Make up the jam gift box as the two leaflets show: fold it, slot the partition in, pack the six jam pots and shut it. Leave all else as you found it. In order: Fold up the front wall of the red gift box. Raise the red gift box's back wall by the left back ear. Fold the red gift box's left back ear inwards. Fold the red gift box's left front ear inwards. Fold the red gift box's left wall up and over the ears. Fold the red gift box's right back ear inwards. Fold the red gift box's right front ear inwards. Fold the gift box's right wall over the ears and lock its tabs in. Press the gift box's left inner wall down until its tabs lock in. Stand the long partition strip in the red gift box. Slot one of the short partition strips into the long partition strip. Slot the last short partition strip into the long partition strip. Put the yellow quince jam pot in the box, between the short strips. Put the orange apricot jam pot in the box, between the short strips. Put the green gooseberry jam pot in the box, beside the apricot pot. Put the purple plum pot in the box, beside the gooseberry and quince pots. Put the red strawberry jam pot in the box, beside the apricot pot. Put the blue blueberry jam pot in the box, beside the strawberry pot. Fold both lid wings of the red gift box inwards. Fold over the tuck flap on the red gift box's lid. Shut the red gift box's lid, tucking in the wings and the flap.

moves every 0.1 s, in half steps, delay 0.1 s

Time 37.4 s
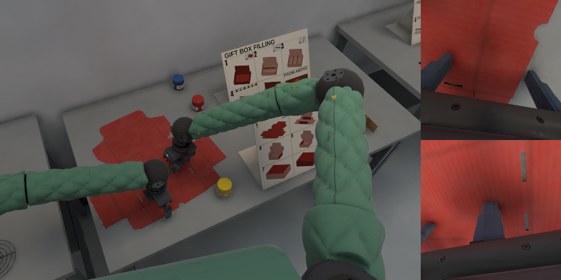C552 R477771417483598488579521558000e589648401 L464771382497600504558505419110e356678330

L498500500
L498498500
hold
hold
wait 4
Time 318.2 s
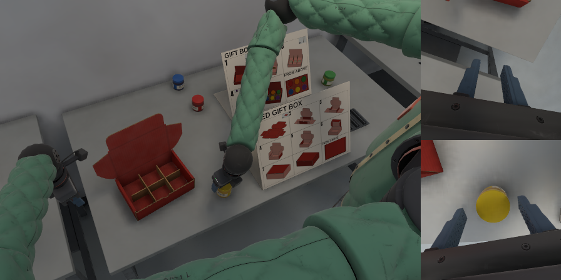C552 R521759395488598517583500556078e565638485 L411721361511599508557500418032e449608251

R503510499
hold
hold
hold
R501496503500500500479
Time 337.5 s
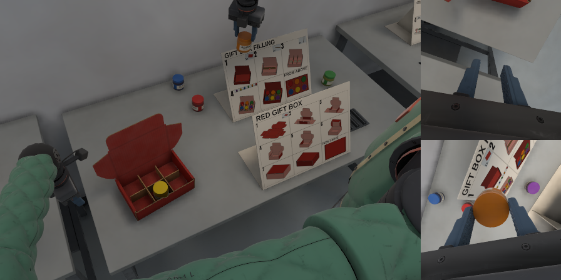C552 R536679496507598520593501463052e646586522 L412721361511599508557500418032e450608251

R468510406500472500500
R467516408500472500500e417506491
R465516409499472502500
R467518408499472502500
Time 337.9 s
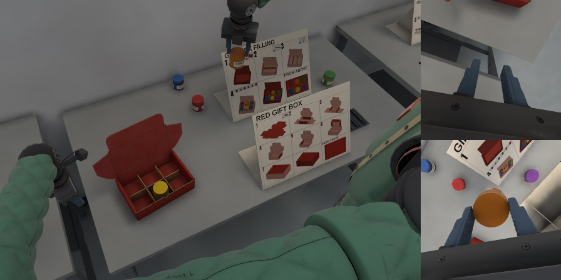C552 R528682476503598521599500483052e630586520 L412721361511599508557500418032e450609251

R469518409500472500500e409510483
R467522410500470500500
R461522414500470500500
R456526418500470500500e406518471
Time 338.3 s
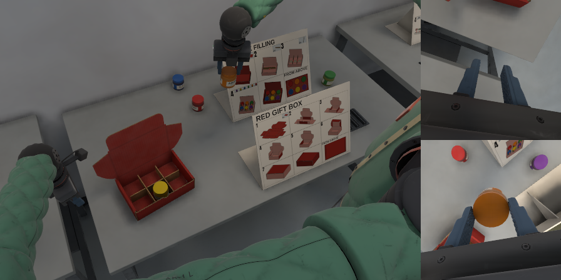C552 R520687457499598521600500505052e612588516 L412721360511599508557500418032e450608251

R450528422499470502500
R447528425499472502500
R444522428500474500500e406520460
R440526431500478500500 Le494502524
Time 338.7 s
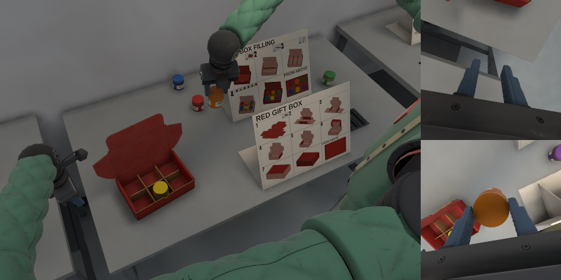C552 R508694440494598520597500526052e593591509 L411721360511599508557500418032e450609250

R433532437499482502500
R434538441499484502500
R438544446500484500500
R438542447499486502500
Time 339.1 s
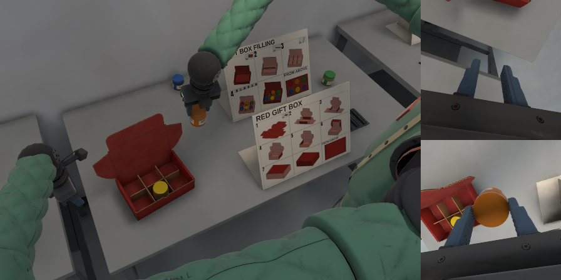C552 R493702426492598519592500539052e575597499 L412721360511599508557500418032e450608251

R435546448499486502500
R435552448500484500500
R435550453500484500500
R434548457499488502500
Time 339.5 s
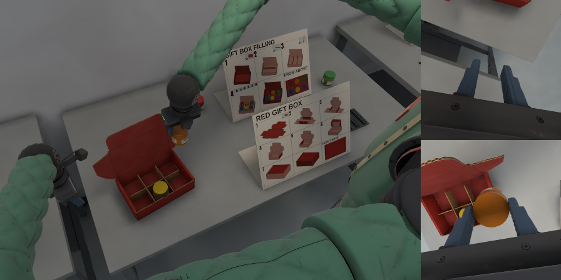C552 R479713415490598518587499549052e561606487 L411721360511599508557500418032e450608251

R429546463499492502500
R428546469501494503500
R428550476499496502500
R442556482499496502500
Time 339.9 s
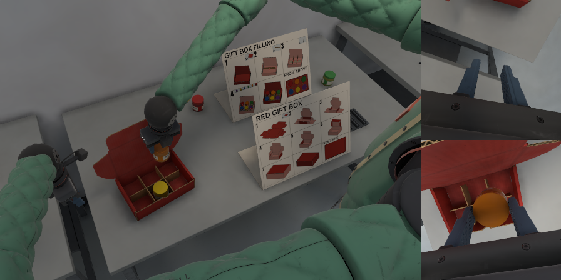C552 R462725407489598517584500555052e550616475 L411721360511599508557500418032e450608251

R463564491500496500500
R484560497
R497552501
R503540503501500503500
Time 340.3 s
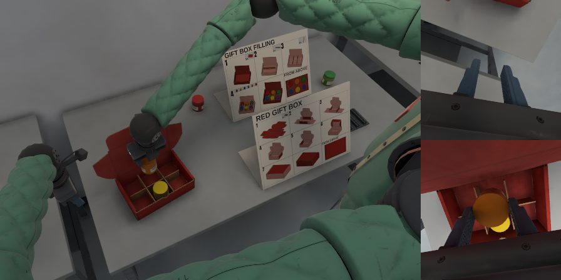C552 R454738405489598517583500556052e546625469 L411721360511599508557500418032e450608251

R504528502
R503516499
R503506499
hold
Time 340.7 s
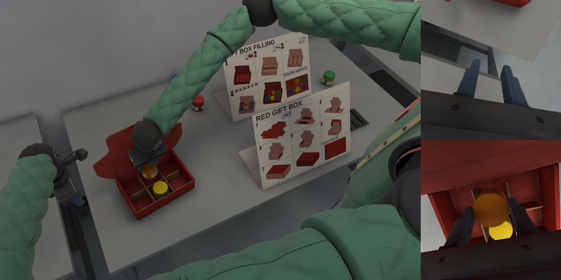C552 R454744405488598517582500557052e545628467 L412721360511599508557500418032e450608251

hold
hold
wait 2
R506496502
hold
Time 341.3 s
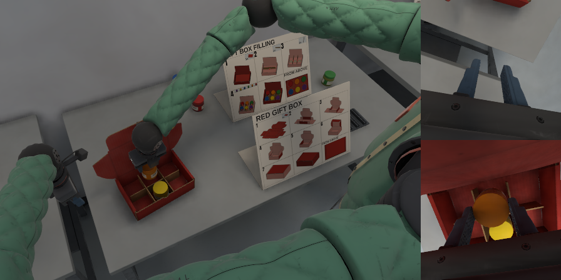C552 R454744405488598517582500557052e546628468 L412721360511599508557500418032e450608251

hold
hold
R504500502
R504506502
R504516502
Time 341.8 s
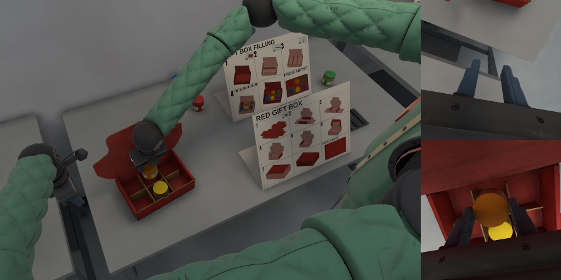C552 R455745405488598517583500556052e546629468 L412721360511599508557500418032e450608251

R502522501e490524478
R502528501
R502530501
R504530502
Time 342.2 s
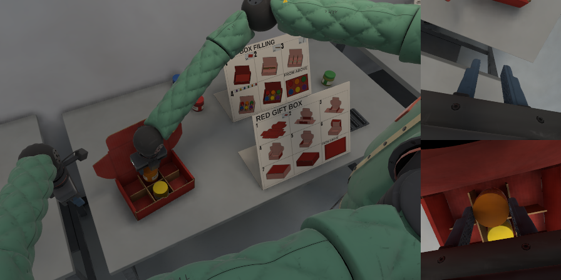C552 R454751405488598517583500557052e545633466 L412721360511599508557500418032e450608251

R504526502
R504518502
R504512500
R504506500
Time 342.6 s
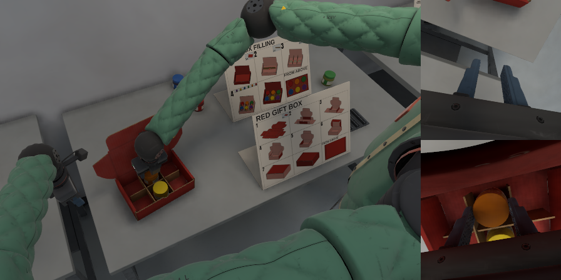C552 R455757406488598517583500556052e545636464 L412721360511599508557500418032e450608251

hold
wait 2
R503496499
R503498499
R503500499
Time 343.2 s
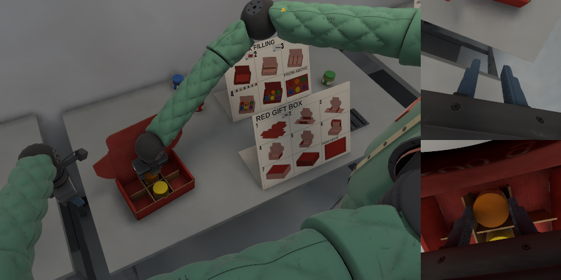C552 R455758405488598517583500557052e545637464 L412721360511599508557500418032e450608251

R502502501
R502500501
R504500500
R504496500
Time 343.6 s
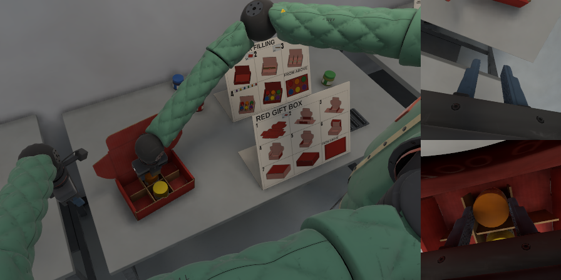C552 R454759405488598517583500557052e545637463 L412721360511599508557500418032e450608251

hold
hold
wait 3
R504496502500500500514
R504496502500500500507
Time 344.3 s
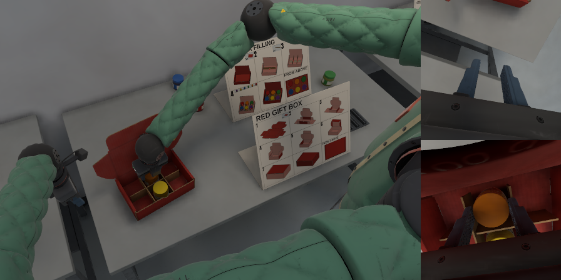C552 R455759405488598517583500557052e545637464 L412721360511599508557500418032e450608251

hold
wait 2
R503496499
R503490499
R504482500
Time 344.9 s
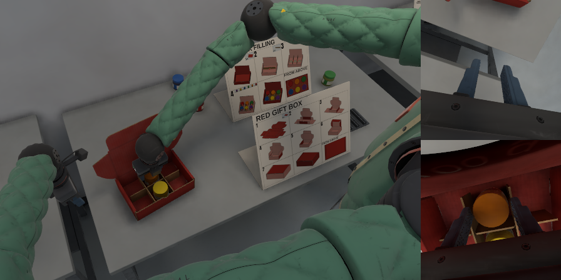C552 R455759405488598517583500556059e545637464 L412721360511599508557500418032e450608251

R504474500
R504470500
R504464500
R506454501
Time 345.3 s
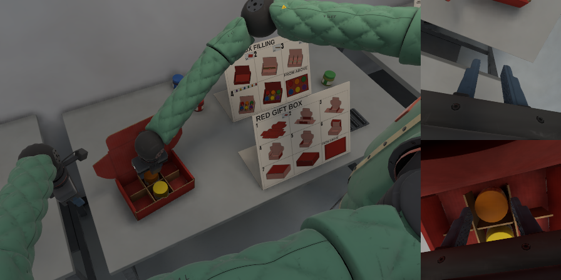C552 R455754405488598517582500557059e545633466 L412721360511599508557500418032e450608251

R509440499500500500504
R513428499
R530426506500500500511
R558434522500502500500
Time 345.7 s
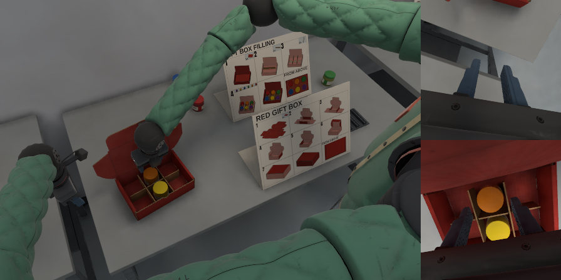C552 R457741405488598517582500557069e548624471 L411721361511599508557500418032e450608251

R577444535500502500505
R584452542498502499500
R586460543499502497505
R587456546501504498500
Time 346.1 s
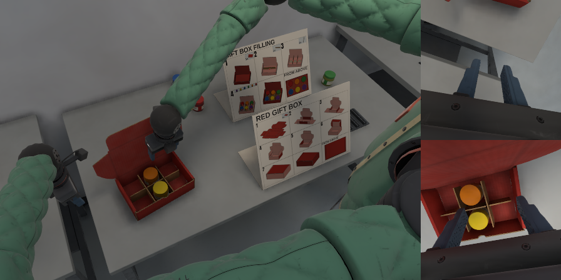C552 R472730413488598517583501556080e559615485 L412721361511599508557500418032e450608251

R585452545e554464551
R583446544500502500500
R583444540500502500500
R583442540
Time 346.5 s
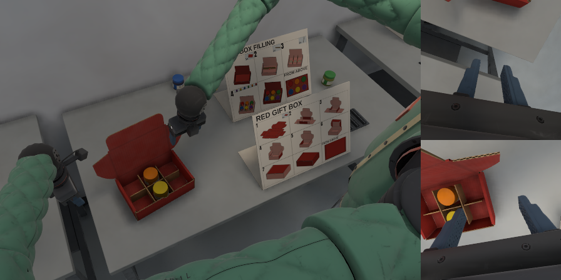C552 R490719422488598517584501554080e573605498 L412721360511599508557500418032e450608251

R582444542499502497500
R583448546499504497500e568464540
R583456546
R585460549500502500500
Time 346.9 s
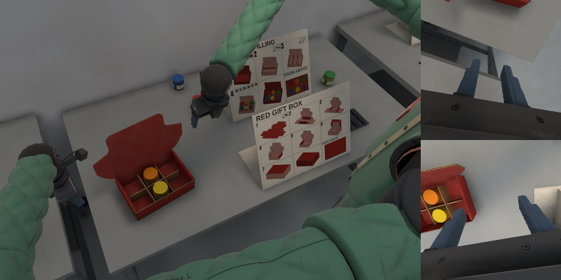C552 R508708431489598517585501553080e591597508 L412721361511599508557500418032e450609251

R585468551500504500500
R583476555501504498500e584482533
R582478559501504498500
R583476561501504498500
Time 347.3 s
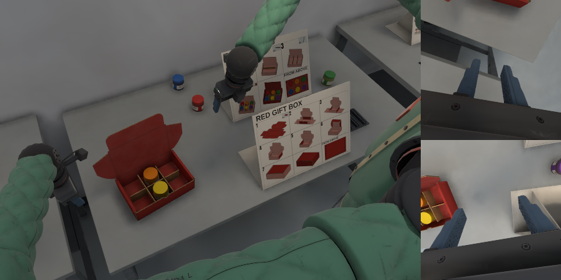C552 R525702442489598517586501551080e612592516 L412720361511599508557500418032e450608251

R586476563500504500500e606488526
R585474560500504500500
R586478558501504498500
R590482560501506498500
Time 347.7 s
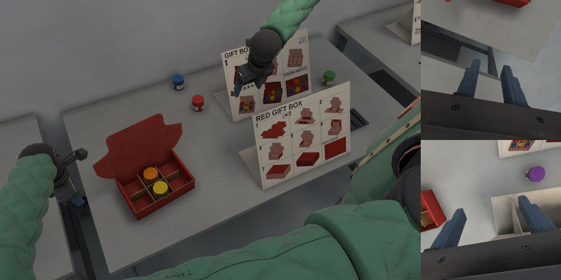C552 R543697455489598518588501548080e638589522 L412721361511599508557500418032e450608251

R589484562e624498505
R588488559500504500500
R588490559500504500500
R584492558500504500500e638550487
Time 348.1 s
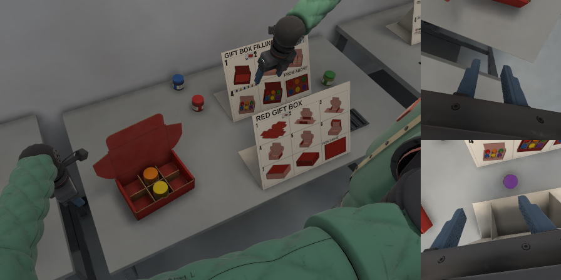C552 R561694468490598518589501545080e668591521 L412721360511599508557500418032e450609250

R586498558e638562478
R590502564501502498500 Le494504519
R587500565e619522461
R584502562
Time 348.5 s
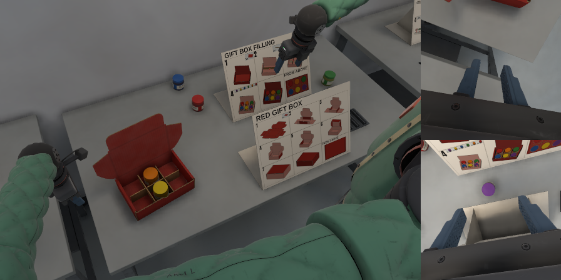C552 R580694482491598518590500544080e701602514 L412721361511599508557500418032e449609251

R579494560
R582502557
R583500559
R583502561
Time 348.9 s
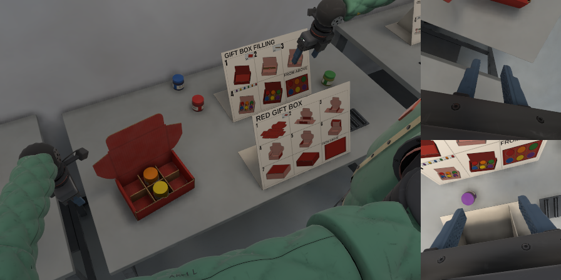C552 R598694495491598518590500544080e726606501 L412721361511599508557500418032e449608251

R582502563
R582504563e570522443
R580506562
R580508562
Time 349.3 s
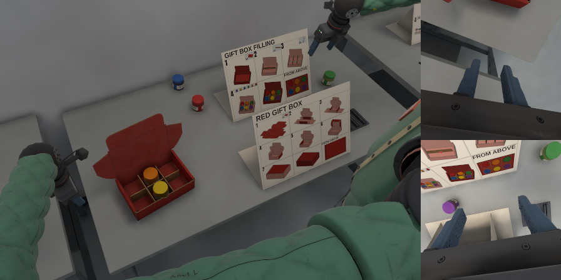C552 R615696509491598518590501544080e744611486 L412720361511599508557500418032e449609252

R584512562e547514451
R581514565
R577518565
R577526563e523506473
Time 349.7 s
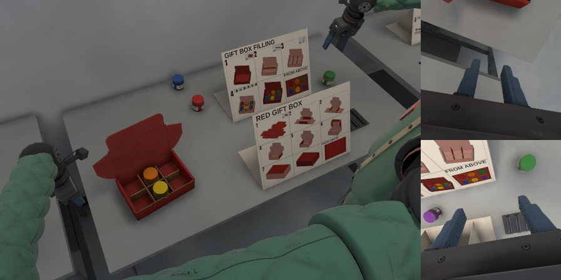C552 R633699524491598518590501544080e755613474 L412720361511599508557500418032e449608252

R564536558
R551556554e495500507
R536572548
R528584540e472494536
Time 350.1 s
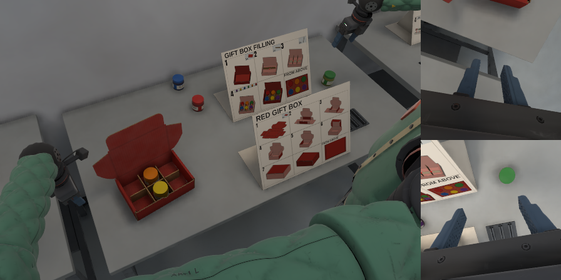C552 R645710536491598518590501544080e757614473 L412720361511599508557500418032e449608252

R524590534
R521590526e462494544
R517590520
R513594514
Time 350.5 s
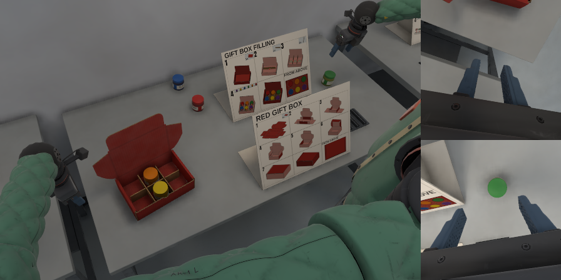C552 R650730544491598518590500544080e750613481 L412720361511599508557500418032e449608252

R507590509
R502584505
R500570500
R499556497
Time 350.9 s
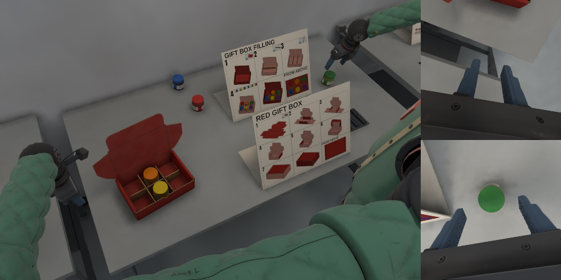C552 R651750547491598518590500544080e737610493 L412721361511599508557500418032e449608252

R502544494
R501532494
R502518494
R500506496
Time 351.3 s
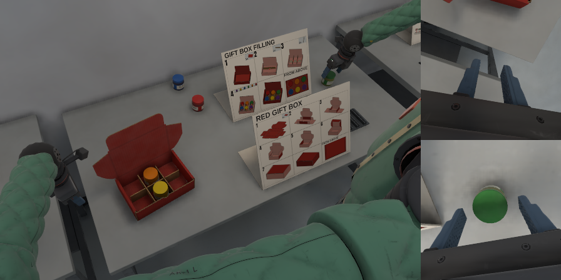C552 R651760546491598518590500544080e730610498 L412720361511599508557500418032e449608252

hold
hold
hold
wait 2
R498496495
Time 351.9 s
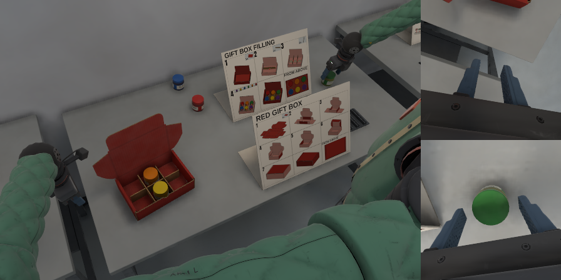C552 R651760546491598518590500544080e729610498 L412720361511599508557500418032e449608252

hold
hold
R501494498500500500478
R499494502
R500496504
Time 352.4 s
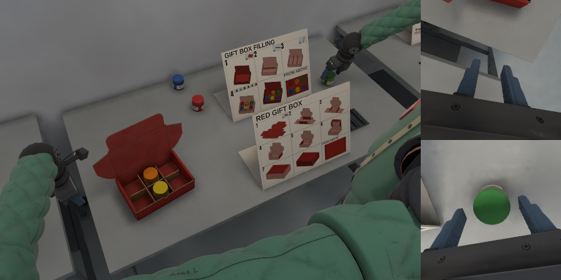C552 R651760546491598518590500544080e729610498 L412720361511599508557500418032e449608252

R501496503
hold
hold
R501496498502500501476
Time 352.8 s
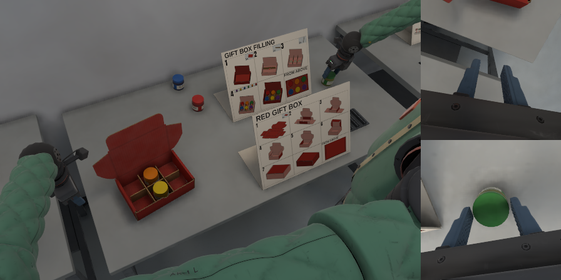C552 R651760547491598518590500544058e729610499 L412720361511599508557500418032e449608252

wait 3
R499496497500500500490
R499496497500500500490
R501496498500500500490
hold
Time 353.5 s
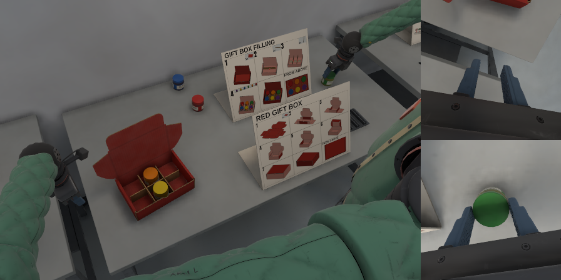C552 R651760547491598518590500544052e729610499 L412720361511599508557500418032e449608252

R502494496
R500486496
R499474497
R501458498
R503446497e521492485
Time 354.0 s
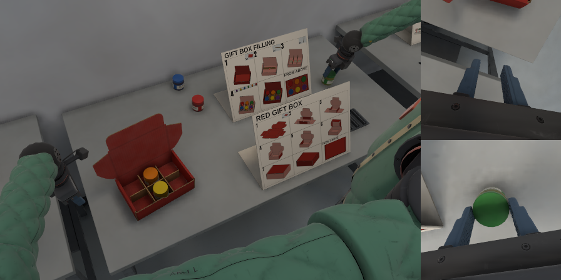C552 R651757547491598518590500544052e733609496 L412721361511599508557500418032e449608252

R502434494
R501424494e526482481
R501410494 Le496510514
R499402491e535482469
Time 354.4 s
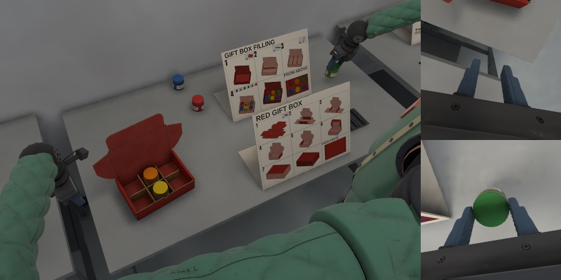C552 R651742546491598518590500544052e743607487 L412720361511599508557500418032e449608252

R499400487502502501500 Le497510512
R496394485e530482469
R490402476500500500500 Le496512509
R481398468e520488478
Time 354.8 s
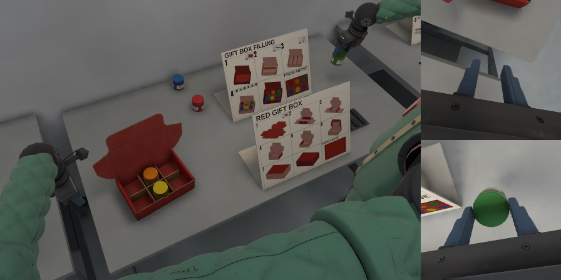C552 R651721544491598519590500543052e753605477 L412720361511599508557500418032e449608252

R477408462 Le496510509
R470406459e507484494
R468418454
R458418450
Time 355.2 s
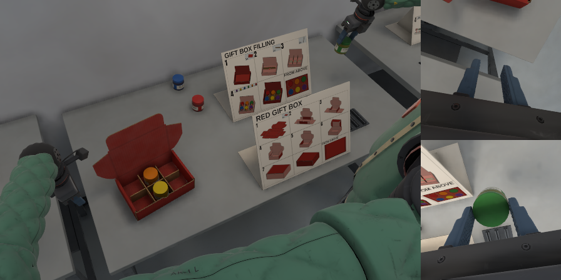C552 R645702536491598519590500543052e757603472 L412721361511599508557500418032e449608252

R446432444e486504518
R439450439
R430464435
R424474433e453504554
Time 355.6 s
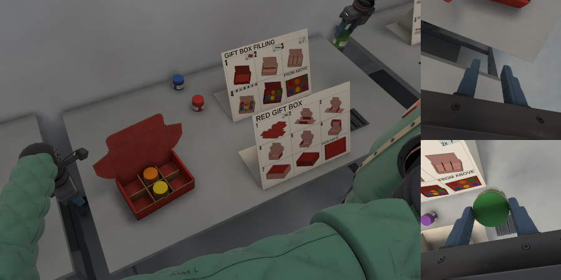C552 R633689524491598519590500543052e754603476 L412720361511599508557500418032e449608252

R423480437
R420482438500498500500
R420484438e427504569
R419484435
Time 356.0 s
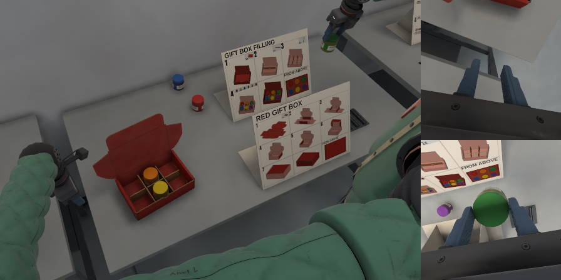C552 R616685511491598519590500544052e743604488 L412720361511599508557500418032e449608252

R419486435
R417486434
R419490435
R420490433499498502500
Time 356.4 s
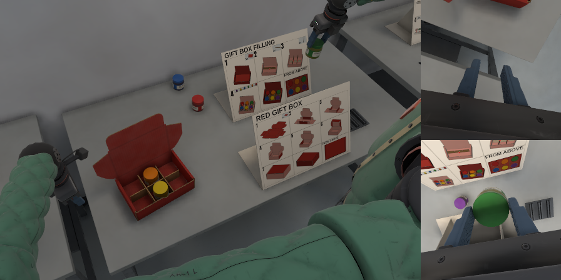C552 R598683498491598519590500544052e724604502 L412720361511599508557500418032e449609252

R423490437
R423490437
R423492437
R421494436
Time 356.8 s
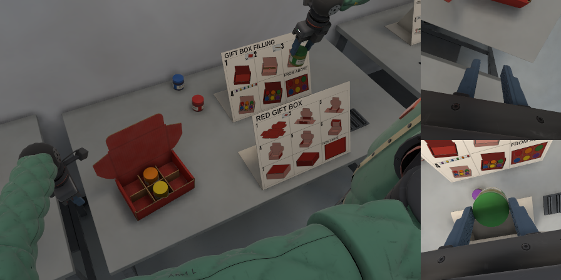C552 R581682485490598519590500544052e702605513 L412721361511599508557500418032e449608251

R419496435500498500500e362502543
R419496435500496500500
R421500436
R424508437500496500500e365510521
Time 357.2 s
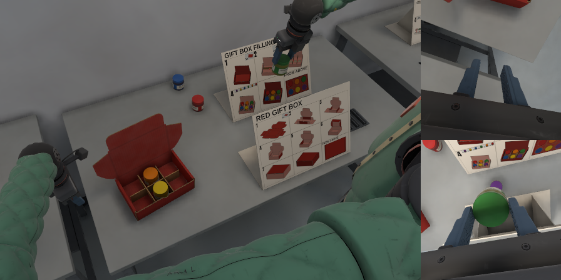C552 R563682471490598518589500546052e675606521 L412721361511599508557500418032e449607252

R423510437
R426514440501496503500
R425518442499494502500e372516500
R425522442 Le495506517
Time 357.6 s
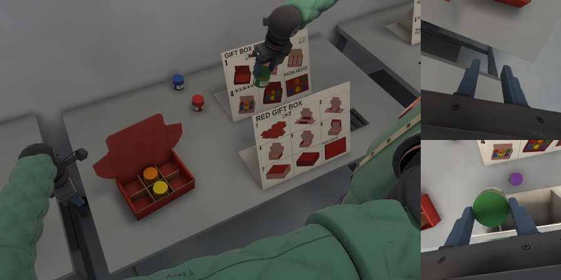C552 R546686458490598519588500548052e647609523 L411721361511599508557500418032e450609251

R421522440500496500500
R422522443
R425530442499496502500
R425528442499494502500
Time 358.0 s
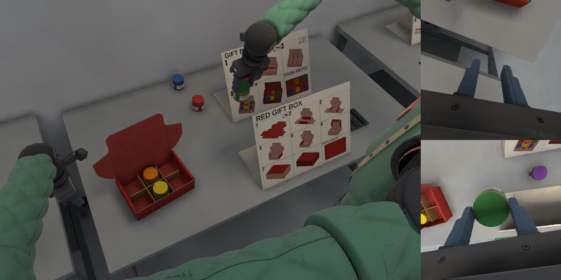C552 R528692445490598518586500550052e621613519 L412721360511599508557500418032e449608251

R428528443
R430530444500496500500
R429530448
R423534452499496502500
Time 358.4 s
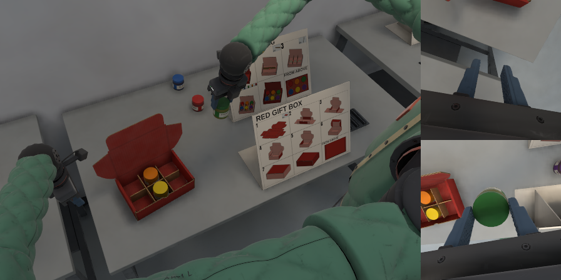C552 R512699433489598518585500553052e600619512 L412721360511599508557500418032e450608251

R422540454
R424542454501496503500e413530450
R424546459
R426550464500496500500
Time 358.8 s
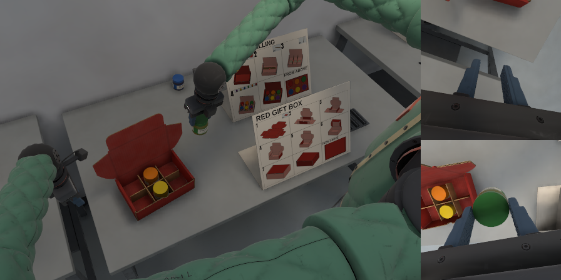C552 R494708423488598518583500555052e583625502 L412721360511599508557500418032e450608251

R427556467
R432558471499498502500
R436566477
R441568486
